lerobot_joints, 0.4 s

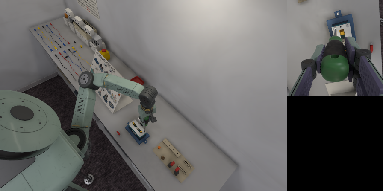R joints -42 116 66 111 57 101 33, 588 -145 242, 0 0 -100, -94 35 0, 31. Torso joints 612. Base. Camera 232 -424 1094, 45 39 -81, 68 -73 3
{"j1.pos": -42.1, "j2.pos": 115.7, "j3.pos": 65.7, "j4.pos": 110.8, "j5.pos": 56.9, "j6.pos": 101.3, "j7.pos": 32.9, "grip.pos": 26, "t1.pos": 612.2, "forward.pos": 0.0, "left.pos": 0.0, "turn_left.pos": 0.0}

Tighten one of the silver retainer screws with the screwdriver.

{"j1.pos": -42.6, "j2.pos": 116.5, "j3.pos": 65.9, "j4.pos": 111.0, "j5.pos": 56.5, "j6.pos": 100.5, "j7.pos": -17.1, "grip.pos": 0, "t1.pos": 612.0, "forward.pos": 0.0, "left.pos": 0.1, "turn_left.pos": 0.0}
